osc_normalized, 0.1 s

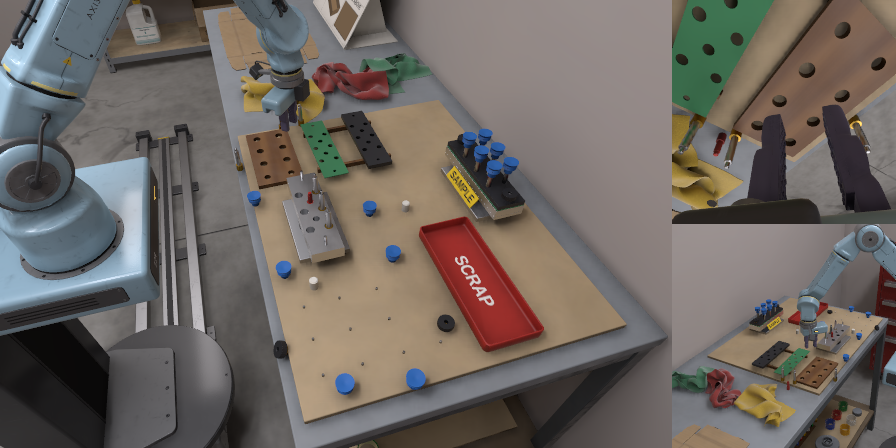R 497 231 124, 0 0 -100, -65 -76 0, 25. Base. Camera 368 -617 683, 18 66 -73, 96 -27 -2

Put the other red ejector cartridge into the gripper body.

[0.011, 0.133, -0.017, 0.013, 0.001, -0.116, 0.31, 0.000, 0.000, 0.000]
